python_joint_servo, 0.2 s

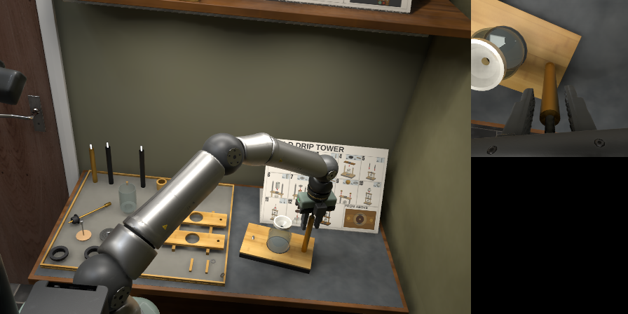R joints 35 62 -27 62 27 62 -78, 488 -503 925, 0 0 -100, 27 -96 0, 34. Torso joints 586. Base. Camera -552 -232 1910, 81 -1 -59, 4 -100 8
arm.servo_j([0.613, 1.080, -0.474, 1.074, 0.473, 1.090, -1.356])
arm.gripper.move(0.034)
torso.move(0.586)
base.move(0.000, 0.000, 0.000)

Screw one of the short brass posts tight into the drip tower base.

arm.servo_j([0.652, 1.060, -0.389, 1.079, 0.390, 1.070, -1.753])
torso.move(0.585)
